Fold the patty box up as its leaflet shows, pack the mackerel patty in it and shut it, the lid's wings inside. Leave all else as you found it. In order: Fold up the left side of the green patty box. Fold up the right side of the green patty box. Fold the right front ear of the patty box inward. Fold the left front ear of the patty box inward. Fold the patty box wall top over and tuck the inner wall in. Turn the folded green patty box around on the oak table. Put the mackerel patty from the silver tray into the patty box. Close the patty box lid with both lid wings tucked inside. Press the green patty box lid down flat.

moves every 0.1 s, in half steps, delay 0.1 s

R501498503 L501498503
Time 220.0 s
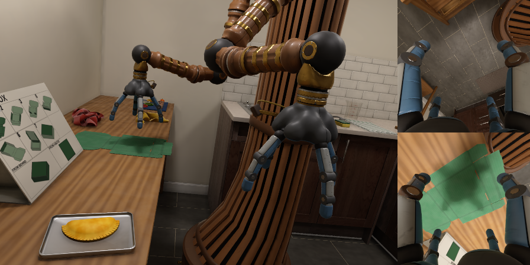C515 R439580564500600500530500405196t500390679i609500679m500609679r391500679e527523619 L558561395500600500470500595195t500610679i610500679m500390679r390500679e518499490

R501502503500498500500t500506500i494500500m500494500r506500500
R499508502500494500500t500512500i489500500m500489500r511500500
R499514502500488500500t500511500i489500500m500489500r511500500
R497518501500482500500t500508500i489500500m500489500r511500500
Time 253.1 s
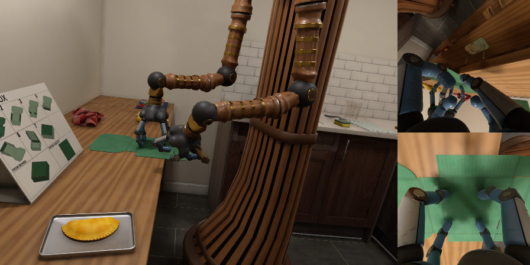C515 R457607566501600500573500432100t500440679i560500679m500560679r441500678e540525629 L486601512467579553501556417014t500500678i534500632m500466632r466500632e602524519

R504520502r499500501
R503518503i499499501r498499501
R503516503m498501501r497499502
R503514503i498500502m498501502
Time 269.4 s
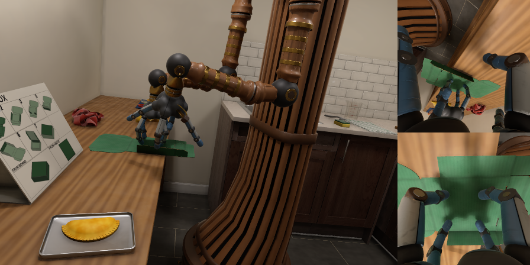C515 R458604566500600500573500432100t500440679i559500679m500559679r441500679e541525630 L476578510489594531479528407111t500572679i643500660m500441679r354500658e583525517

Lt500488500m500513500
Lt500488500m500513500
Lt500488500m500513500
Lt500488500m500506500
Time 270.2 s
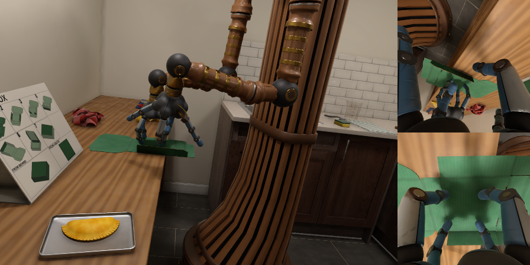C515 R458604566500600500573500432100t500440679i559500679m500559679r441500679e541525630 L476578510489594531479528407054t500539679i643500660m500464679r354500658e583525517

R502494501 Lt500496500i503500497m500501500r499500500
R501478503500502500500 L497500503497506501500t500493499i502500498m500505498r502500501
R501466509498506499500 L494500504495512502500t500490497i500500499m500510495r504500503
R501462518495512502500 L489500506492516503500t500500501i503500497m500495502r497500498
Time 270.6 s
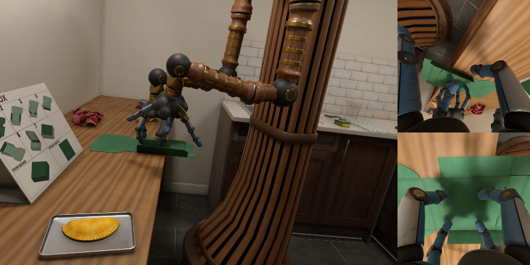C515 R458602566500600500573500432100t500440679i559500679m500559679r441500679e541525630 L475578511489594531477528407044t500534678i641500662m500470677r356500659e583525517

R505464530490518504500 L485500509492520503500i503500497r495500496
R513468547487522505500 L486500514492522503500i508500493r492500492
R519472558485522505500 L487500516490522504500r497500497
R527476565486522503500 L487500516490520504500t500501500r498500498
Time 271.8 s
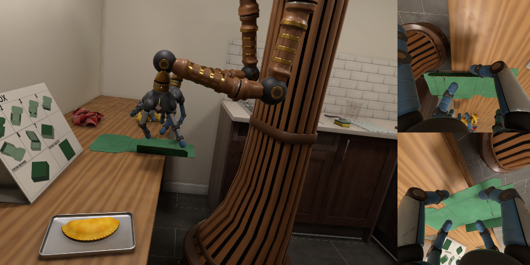C515 R470589599486595471534477409100t500440679i559500679m500559679r441500679e579519655 L465580520495598517433510426050t500535679i646500657m500465679r354500657e571525519

R526508541480520500500 L485504531493522501500
R529510540480520502500 L484504532494522500500
R529512540480518502500 L483504534494522500500
R528514538480518500500 L482506538495522502500
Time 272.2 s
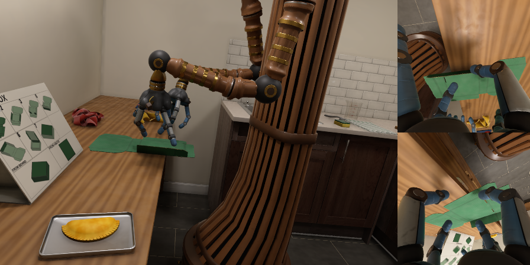C515 R474590606481590460522465409100t500440679i559500679m500559679r441500679e589515657 L462582526498599513423507437050t500535679i646500657m500465679r354500657e567524520

R527518533480518500500 L482506538495522502500
R528522531480520500500 L481506540493522501500
R527522529480518500500 L479506539493520501500
R523520523485514500500 L483506541494522500500
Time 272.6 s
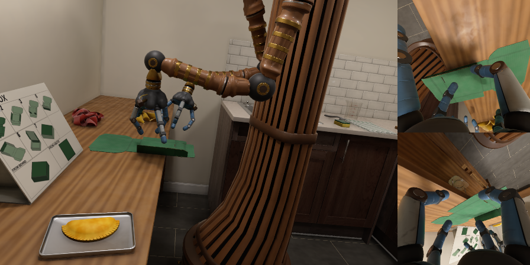C515 R480594613475583450509451413100t500440679i559500679m500559679r441500679e598510658 L457583535499600509413504451050t500535679i646500657m500465679r354500657e562523522

R516514513491508501500 L484504543496522500500
R508506506496504500500 L484508543496522500500
L487508542495522502500
L489510543493522501500
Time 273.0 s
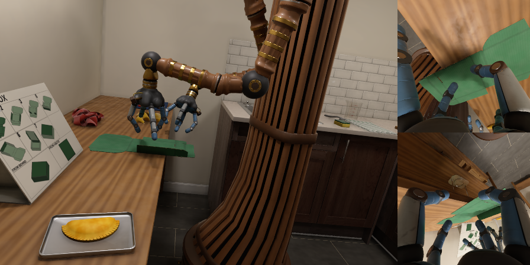C515 R483597617471579446503444417100t500440679i559500679m500559679r441500679e602508657 L453585545501600504405502468050t500535679i646500657m500465679r354500657e554521525

L489512547495522502500
L488514554497522501500
L490520554500522500500
L489526552502524501500
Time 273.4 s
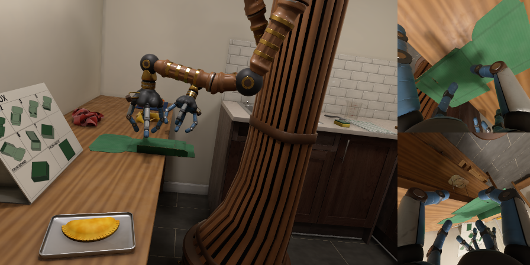C515 R483597617471579446503444417100t500440679i559500679m500559679r441500679e602508657 L450588555501600500402501483050t500535679i646500657m500465679r354500657e550520528

L492536540502520501500
L496544520501510503500
L502550505501504503500
L503544499
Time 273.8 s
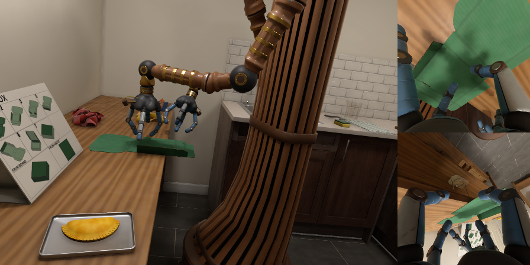C515 R482597617471579446503444417100t500440679i559500679m500559679r441500679e602508657 L448598563501600500400501497050t500535679i646500657m500465679r354500657e546518530

L503530497
L503512497
hold
hold
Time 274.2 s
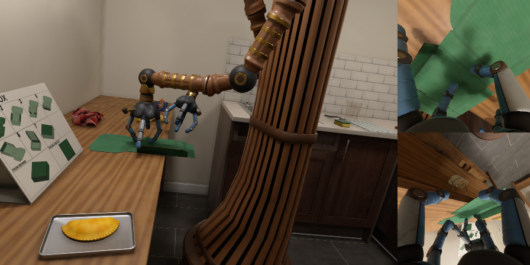C515 R483597617471579446503444417100t500440679i559500679m500559679r441500679e602508657 L448603563501600500400501497050t500535679i646500657m500465679r354500657e545518530

hold
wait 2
R502498496 L502498496
L504498495
hold
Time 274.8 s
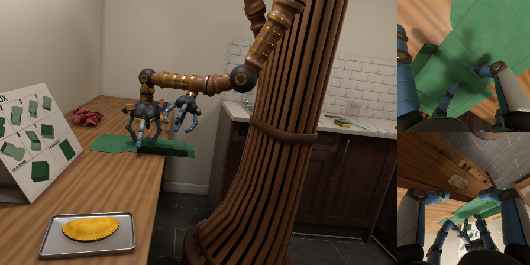C515 R482597617471579446503444417100t500440679i559500679m500559679r441500679e602508657 L448603563500600500400500497050t500535679i646500657m500465679r354500657e546519530

hold
hold
L503504499500498500500
R503500499 L503514499
L504522500500496500500
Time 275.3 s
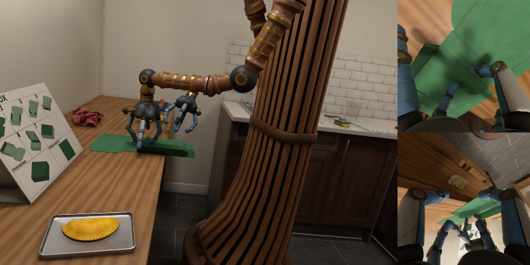C515 R483597617471579446503444417100t500440679i559500679m500559679r441500679e602508657 L448604563500600500400500496050t500535679i646500657m500465679r354500657e546519530

L504524500
L503522499
L503524499
L505522498t500502501m500499501
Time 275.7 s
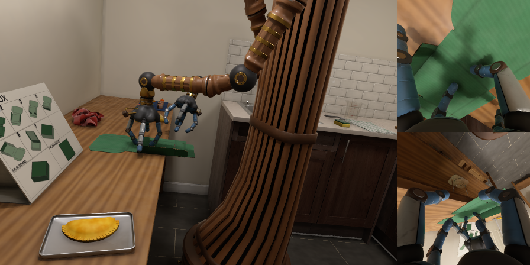C515 R483597616471579446503444417100t500440679i559500679m500559679r441500679e602508657 L448607563500600500400500494049t500534678i646500657m500465678r354500657e545518530

L505518498t500499500i498500501m500504499r502500502
Lt500495498i494500505m500509497r507500506
Lt500491497i492500506m500515495r507500506
L507514499t500491497i492500506m500514495r508500506
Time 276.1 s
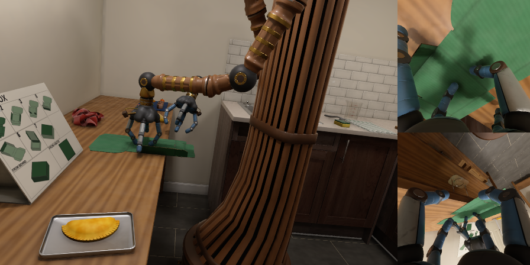C515 R483597616471579446503444417100t500440679i559500679m500559679r441500679e602509657 L447607563500600500400500494042t500531676i642500660m500469676r358500661e545518530

L512512498t500494498i492500506m500508497r508500506
L512512498t500509504i505500497m500488505r495500496
L510512498t500513506i508500494r491500492
L510514498t500515507i509500493
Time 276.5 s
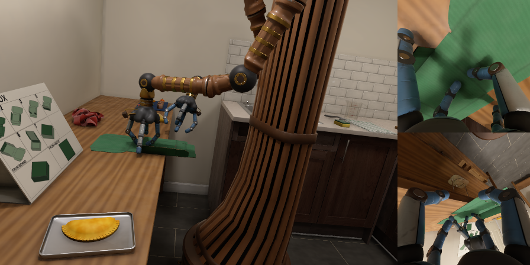C515 R483597617471579446503444417100t500440679i559500679m500559679r441500679e602508657 L447608563499600500400499494030t500526674i642500661m500476674r359500661e545518530

Lt500516507m500487506
Lt500517507i505500496m499486506
Lt500518508i502500498m499484507r499500500
L505516498t500520508m499482507
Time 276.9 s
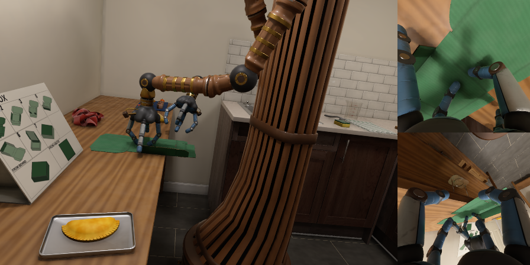C515 R483597617471579446503444417100t500440679i559500679m500559679r441500679e602508657 L448608563499600500400499494033t500527675i645500658m500474675r354500657e545518530

Rt500502501i500500501m500500501 Lt500521509i502500498m499481508
Rt500521504i490501503m500494504r510500503 Lt500522508m499481507
Rt500548501i485503509m500486508r515502509 Lt500522508m499480508
Rt500568489i479504509m500479509r521503510 Lt500522507m499480507
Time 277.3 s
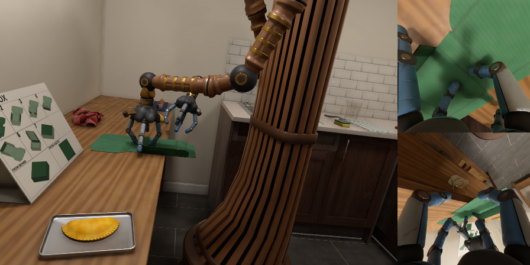C515 R483597617471579446503444417074t500462683i553501683m500556683r447501683e602508657 L448607563499600500400499494042t500531678i644500659m500470677r354500658e545518530

Rt500568475i480504506m500477506r520503506 Lt500522507m499480507
Rt500540481i484502502r516501502 Lm499479507
Rt500517489i491501500 Lt500521507
Rt500503498i495500499r506500499 Lt500520506m499479507
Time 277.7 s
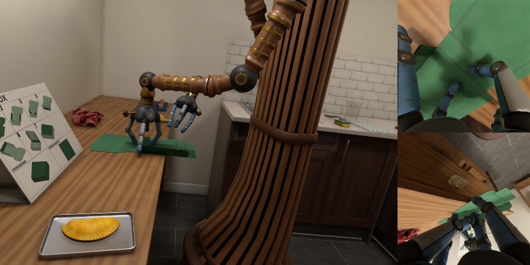C515 R483597617471579446503444417000t500525663i536505690m500535690r464503690e602508657 L448607563499600500400499495047t500535679i644500659m500468678r354500658e545518530

Rt500496503i493499493m500490493r508499493 Lm499479506
Rt500490507i493497475m500492476r507498475 Lt500518505m499479506
Rt500480513i499496455m500499453r502497454 Lt500517505m499479506
Rt500476515i509496455m500502452r491498455 Lt500516504m499479506
